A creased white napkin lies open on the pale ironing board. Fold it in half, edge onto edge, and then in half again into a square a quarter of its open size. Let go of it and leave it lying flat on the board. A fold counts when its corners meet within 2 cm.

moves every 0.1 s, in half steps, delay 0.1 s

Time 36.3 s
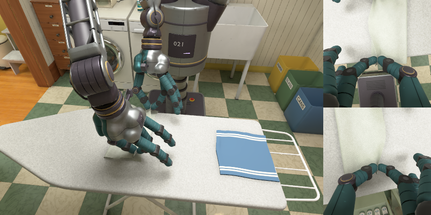C544 R479653354520597511596483480000t500487732i537625732m500513735r463624732e441515441 L492654412499590457403509521000t500515732i537376733m500490735r463376733e489474500

L508504500i500501500r500502501
Lt500484493i500496499m500523489r500498499
Lt500485494m500521491r500496499
Li500497499r500497499
Lm500521490r500498499
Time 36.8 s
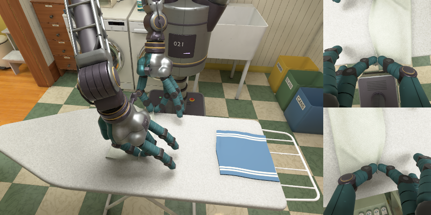C544 R481656353520598510596483480000t500487732i537625732m500513735r463624732e442517440 L494656412500590457403509521000t500516733i537378733m500489735r463379733e489477498

Lr500499499
R503494503 L504496504i500499499
hold
hold
hold
hold
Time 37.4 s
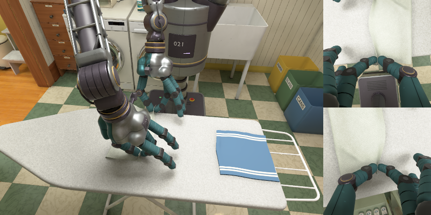C544 R481656353520598510596483480000t500487732i537625732m500513735r463624732e442517441 L494656412500590457403509521000t500516733i537376732m500489735r463376732e489477498

hold
R500494503t500526487i500502499m500461478r500502499 L497494503t500487494i500497499m500518491r500497499
R497486503t500509493i500515492m500481488r500516492 L496486504t500500497i500484492m500503496r500484492
R497468503t500484499i500522488m500511498r500527485 L497468503t500517499i500471484m500482499r500470483
R499448504t500473500i500529482m500525500r500530482 L501448501t500525500i500475484m500473500r500472482
R493434510504506498500t500470501i500525482m500529502r500524483 L506436503497506500500t500523501i500479485m500474502r500479485
R487432518507512495500t500482501i500517487m500518502r500514489 L513434504497514497500i500485488r500487489e528454517
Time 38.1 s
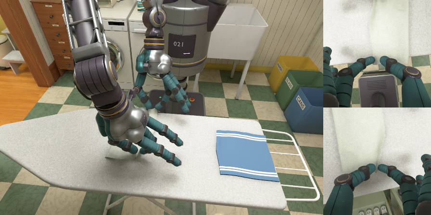C544 R480651354520598510596483480018t500475731i537647720m500522733r463650718e441513442 L493651412500590457403510521025t500529732i537351718m500475734r463349717e491472500

R473446529511522494500t500493500m500505500 L519448506495524493500t500505500m500495500
R465462538514528491500t500499500 L521462503493530490500m500499500
R461476546515532489500e447500525 L524474503490534491500
R464480548515532487500t500501500 L524480503490536493500
R465482552514532485500 L523484502490534493500
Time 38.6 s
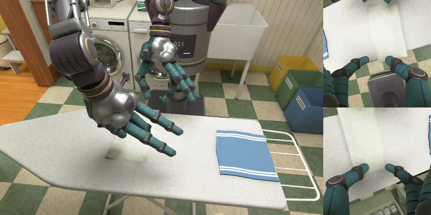C544 R474639361527596512590480461053t500458732i537665706m500539734r463663708e432505448 L497639413494588453410516540052t500541732i537336707m500461735r463336707e494464507

R470486554512532487500 L523486499490534493500
R471490555509532487500 L520492499491534495500
R476494559509532487500 L518496501493534496500e481528491
R477496560508532488500 L517498499491534498500
R480496563507532487500 L513498498493536499500
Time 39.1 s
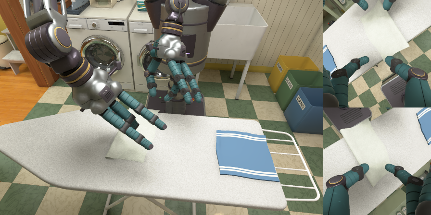C544 R467637374540591510572475435052t500459732i537664706m500539734r463663708e417499459 L501637412483585450428524565052t500541732i537336707m500461735r463336706e490468508

R484498564504532487500 L511498497493536499500
R487498564504532487500 L511498497494534500500e495530461
R492498565504532487500 L506498500493534502500
R493496567504532487500 L504498498493536502500
R496498567502532489500 L501498499493536502500e506526452
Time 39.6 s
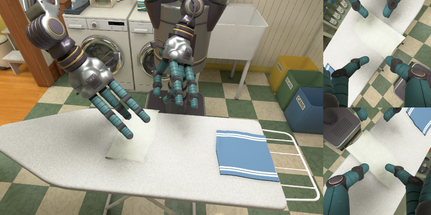C544 R463637388550587499548472417052t500459732i537664706m500539734r463663708e404490475 L503637412468582453452529583052t500541732i537336707m500461735r463336706e488474502

R501498566501532490500 L500498500496536502500e511522450
R504498566501532490500 L496498502497536503500
R507496566500532489500 L493496502497536503500e513522450
R510498563498532490500 L492498503497536503500
R513498563497532492500 L489498506497536503500
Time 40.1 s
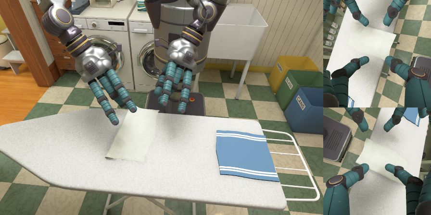C544 R463637404554582483519468407052t500459732i537664707m500539734r463663708e395483492 L501637412454580463482533593052t500541732i537336707m500461735r463336706e490479491

R517498562497534492500 L489498509499536504500e515518457
R518498557498532493500 L488498510500534503500e511520464
R514498538500520494500 L492498509500522503500e506516476
R508496515 L497496503
hold
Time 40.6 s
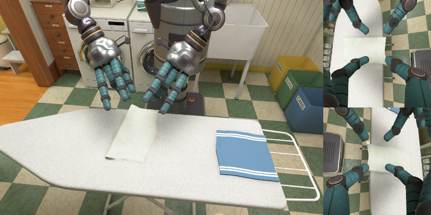C544 R466637417550579466491465407052t500459732i537664707m500539734r463663708e388480507 L497637414443579477509534594052t500541732i537336707m500461735r463336706e493483483

hold
hold
R505518515486498501500 L501518514487498502500
R508540527473498503500 L501538525473498503500e459562509
R507556534463500502500 L500556533463498504500e444598508
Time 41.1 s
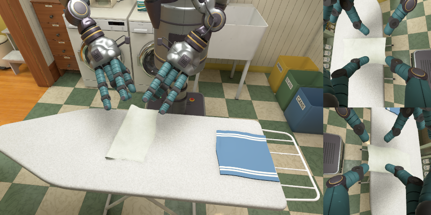C544 R467638417551578465492464407052t500459732i537664706m500539734r463663708e386483508 L497638414442578475509536593052t500541732i537336706m500461735r463336706e492484482

R505554527460500502500 L500554527461498505500e445614507
R505556518460502502500 L504560520461498505500e450622501
R506554511460502502500 L506558514461500505500e459630498
R505552507460502502500e458690616 L506558508463500504500e469632496
R503552506462502503500e477690617 L506556505463500504500e477630495
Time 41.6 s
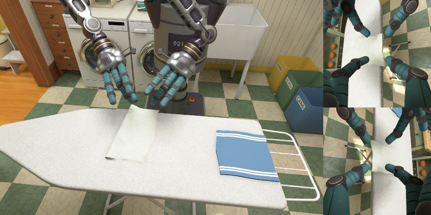C544 R468652422550565443495437423052t500459732i537664707m500539734r463663708e366521530 L496652419441564451507564576052t500541732i537336706m500461735r463336706e480511484

R501550501465502500500e495684615 L503554500466498504500e486626495
R503548497467504500500e512680617 L501550499469498504500e494616497
R498542496472504501500e526660608 L503542497475500504500e500598497
R501524499483504501500 L503526500485500502500
hold
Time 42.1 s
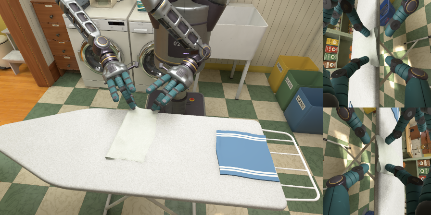C544 R468665421549547427496417444052t500459732i537664707m500539734r463663708e366563556 L497664418440547435505583555052t500541732i537336706m500461735r463336706e477541484

R503496500 L501498501
hold
L501498501500500500500
L501496501
Rt500503500m500497500 Lt500496500m500504500
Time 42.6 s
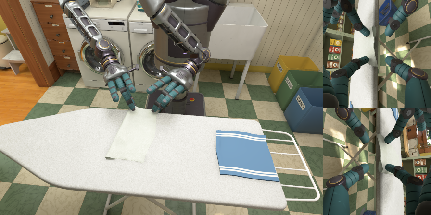C544 R468666420548545425495416447052t500459732i537664707m500539734r463663708e367568560 L497666418439544434504585553052t500541732i537336706m500461735r463336706e477544483

R501500496499500501500t500505500m500496500 L501500496t500495500m500505500
R501502493497500500500m500496500 L501502490t500495500m500505500
R501494487t500504500m500496500 L501494487t500495500m500505500
R500484489t500504500m500496500 L502484489t500495500m500505500
R503478494t500504500m500496500 L503476497t500495500m500505500
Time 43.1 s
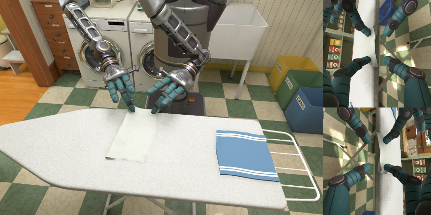C544 R468666418548544424495415448041t500464732i537664707m500534734r463663708e368570560 L497666416439544434504585553039t500535732i537336706m500468735r463336706e477544483

R503478503t500504500m500496500 L503478503t500495500m500505500
R503478506t500504500m500496500 L502478507t500495500m500505500
R503478506t500504500m500496500 L502478504t500495500m500505500e493492513
R503478506t500504500m500496500 L502478504t500495500m500505500e493490510
R503480506t500504500m500496500 L502482504t500495500m500505500
